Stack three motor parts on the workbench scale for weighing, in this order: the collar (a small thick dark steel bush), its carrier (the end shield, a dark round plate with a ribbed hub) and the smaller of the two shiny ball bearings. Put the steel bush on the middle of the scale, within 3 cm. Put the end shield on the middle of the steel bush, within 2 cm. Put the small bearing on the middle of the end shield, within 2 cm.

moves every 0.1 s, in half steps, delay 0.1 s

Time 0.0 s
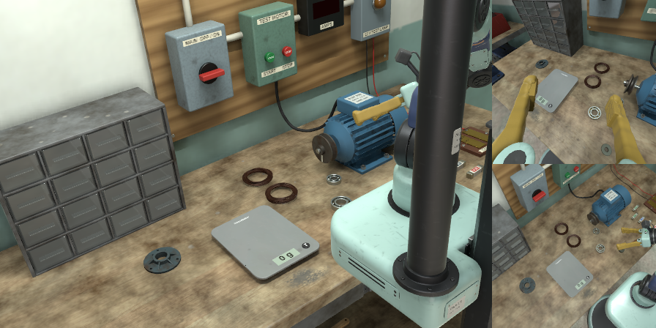C531 R548623493416546528546534582100e577558449

hold
R500504500
R500518500e500518500
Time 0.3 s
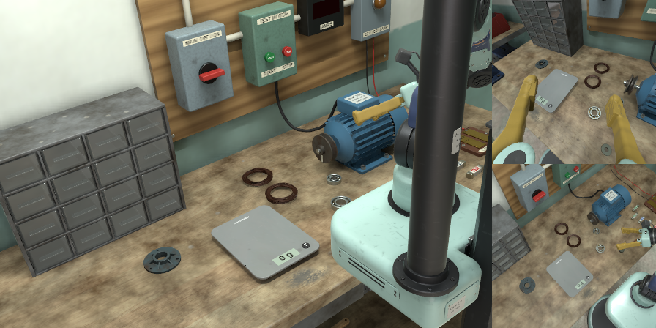C531 R548623493416546528546534582100e577558450

R500534500e498536499
R500546500e500546500
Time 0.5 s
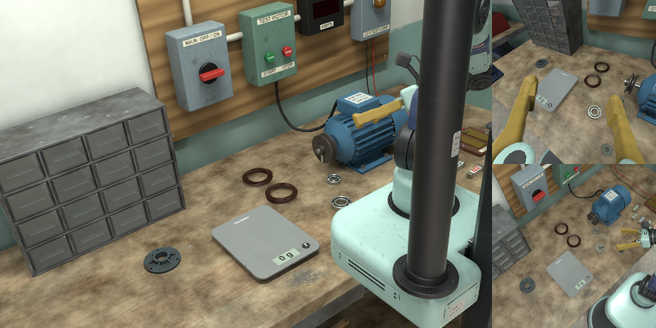C531 R548625493416546528546535582100e577559450

R500554500e504548506
R500554500e504548506
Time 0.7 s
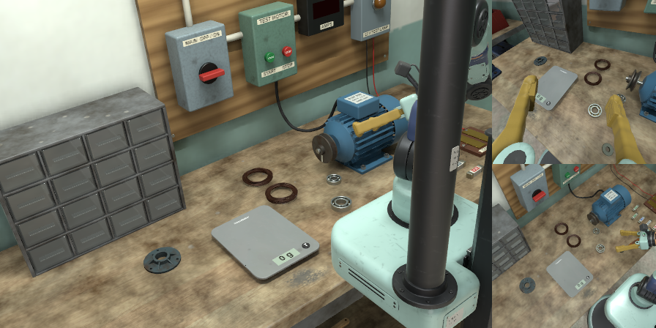C531 R548630493416546528546534582100e577564450

R500548500e501546503
R500542500e498542499
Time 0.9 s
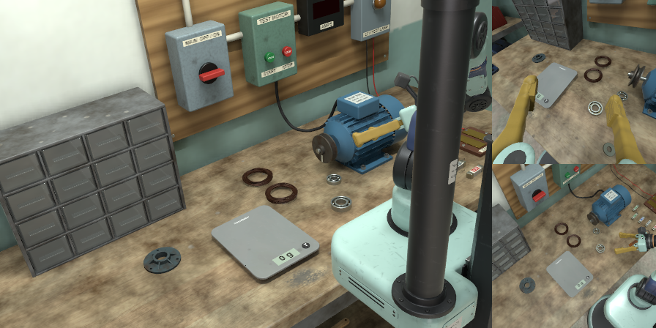C531 R548637493416546528546535582100e578572450

R500540500e498542499
R500540500e498542499
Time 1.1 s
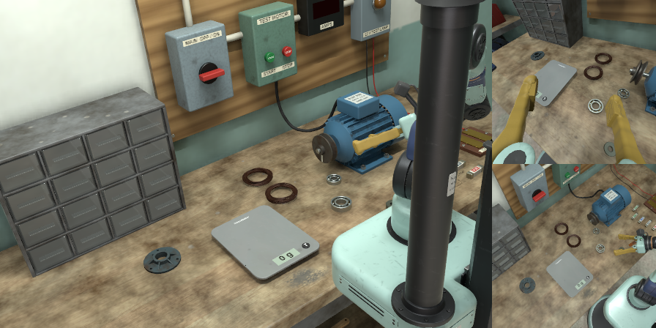C531 R548641493416546528546535582100e577574450

R500534500e496540494
R500518500e494528492
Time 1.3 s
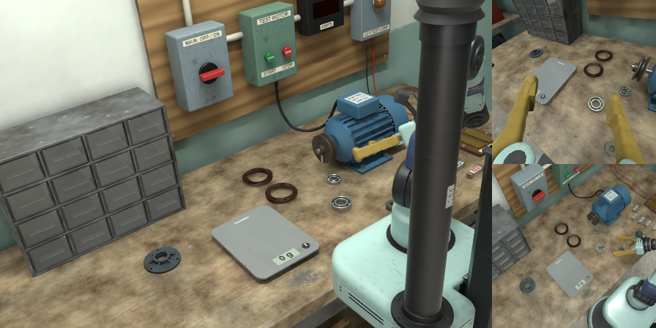C531 R548645493416546528546535582100e577580450

hold
hold
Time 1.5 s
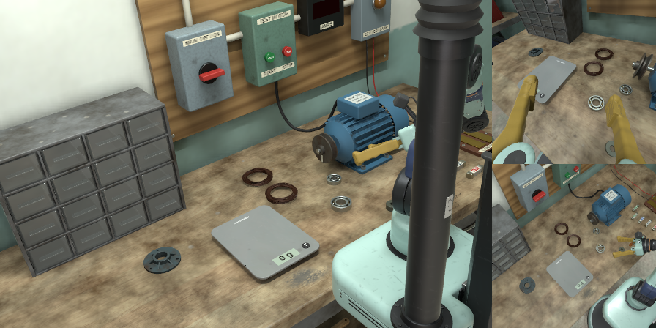C531 R548646493416546528546534582100e577581449

R500502500
hold
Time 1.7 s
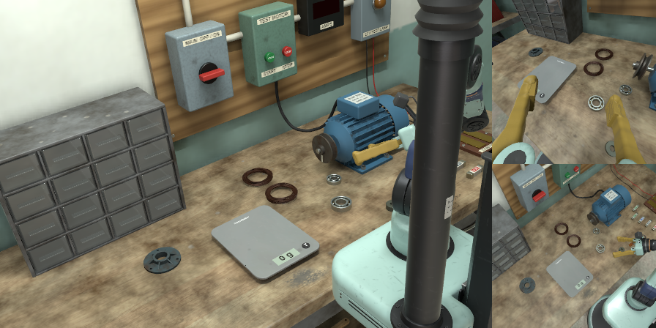C531 R548646493416546528546534582100e576582449

hold
R511520506498502493460
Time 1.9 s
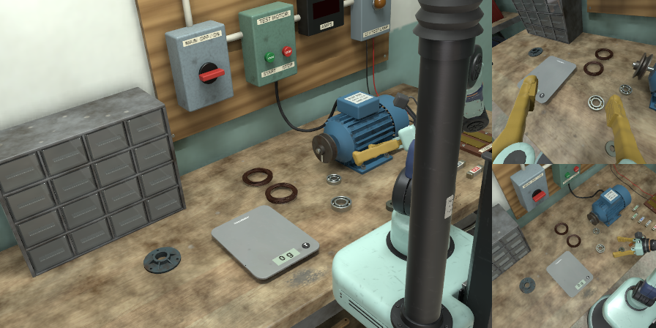C531 R548646493416546528546534582100e577582449

R521540512495504483460
R527548514494508475460
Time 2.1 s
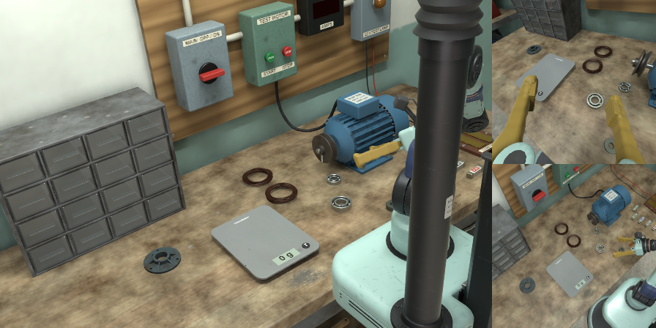C531 R549649494417549528548534581100e577582450

R527548514492510468500
R527546514493512466464
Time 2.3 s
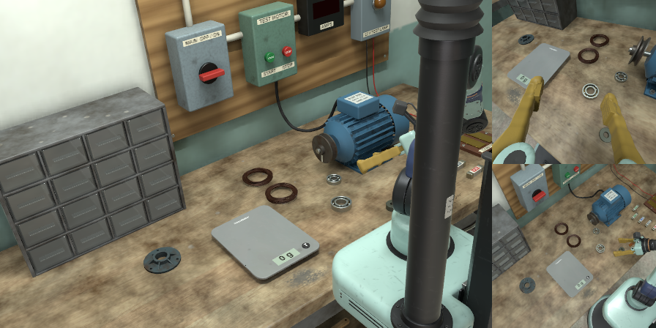C531 R552654495423557529553531579073e577582451

R526544511491510465500
R528544512492510463500
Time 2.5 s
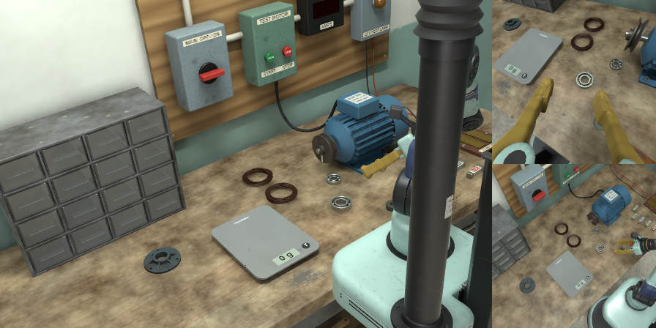C531 R555659497432567530559526576060e576582451

R529544514492510463500
R530544512493512466500
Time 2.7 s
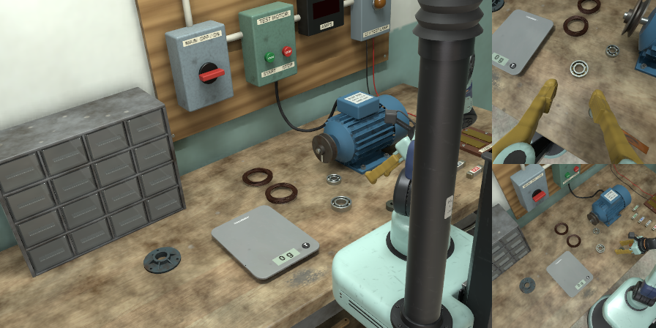C531 R558663498442576530565521573050e574581450

R530542512493512466500
R531542513491510465500
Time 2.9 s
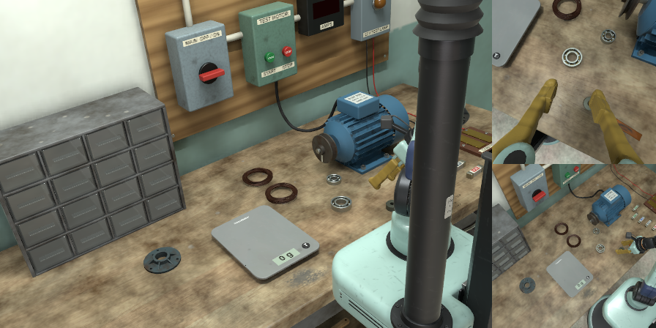C531 R561668499453583530570515570050e573581451

R533540516493510466500
R534536518495508473500
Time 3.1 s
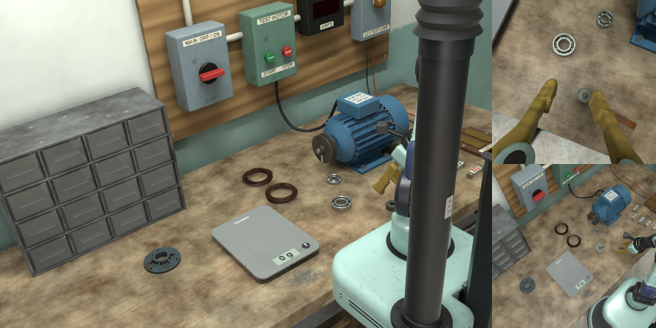C531 R565673501467590528574506566050e571582453

R534528518497506480500
R524518510498504489500
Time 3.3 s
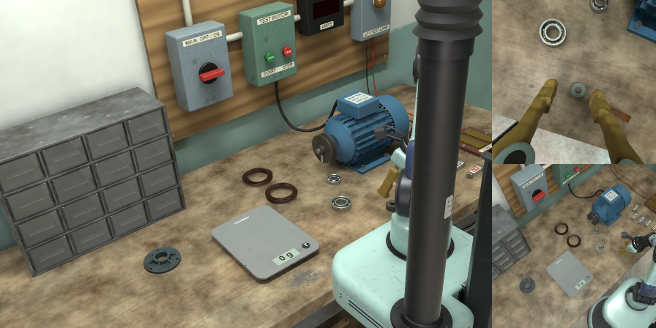C531 R568676503473592528576503565050e571583455

hold
hold
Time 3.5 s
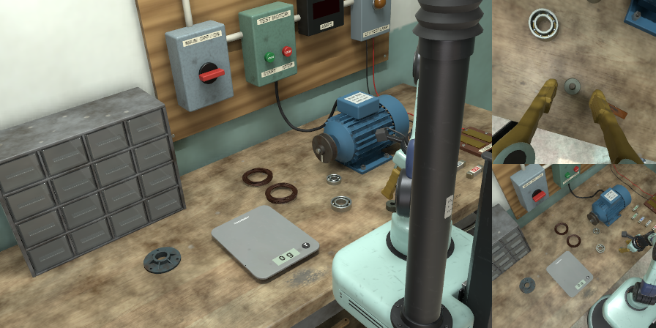C531 R570678503476593527577501564050e572584456

hold
hold
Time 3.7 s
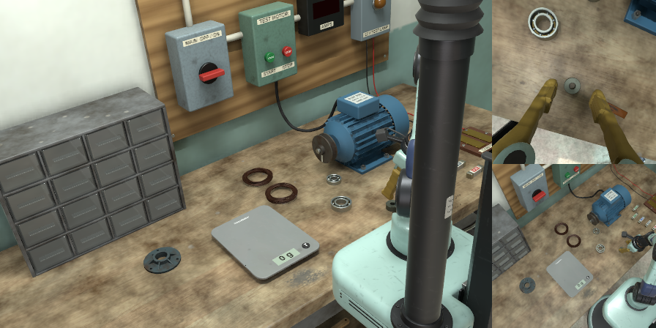C531 R570677503477593527577500564050e572584456

R494530506
R489558513
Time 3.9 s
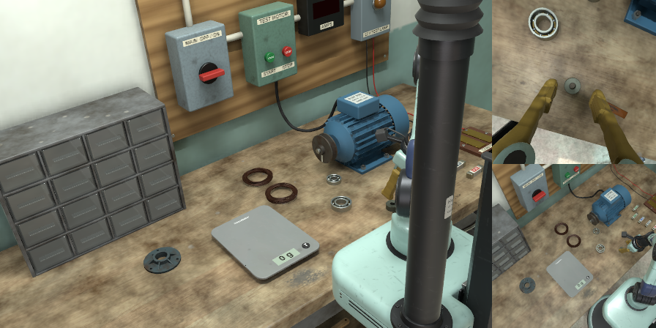C531 R570678503477593528577500564050e572584456

R490560511
R493542508
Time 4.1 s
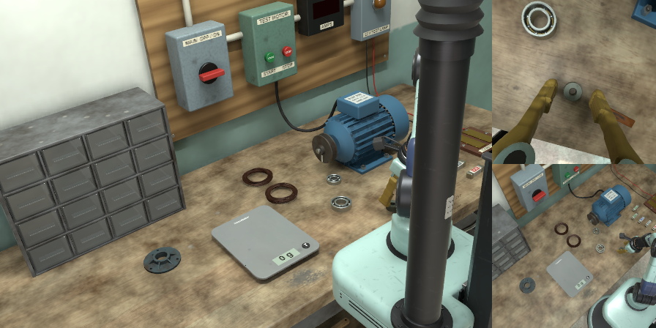C531 R568686505476593527577501564050e573588463

R497520503
hold
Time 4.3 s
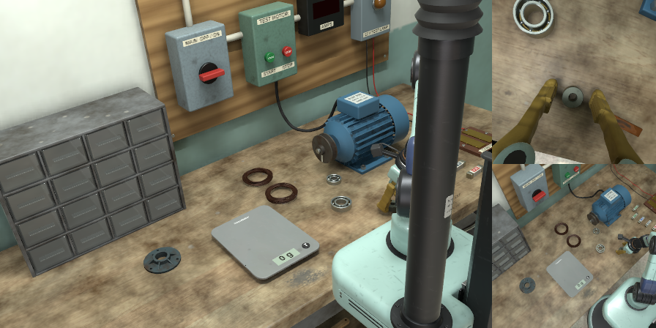C531 R568689506477593527577501564050e573589465

R500500500
R500500500501500498460
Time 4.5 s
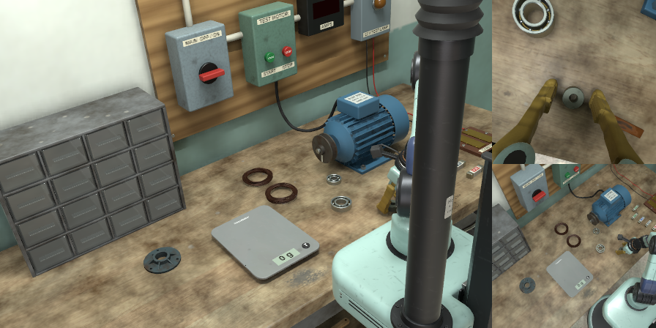C531 R568689505477593527577500564050e573590465

R500500500500500500460
R500500500500500500460
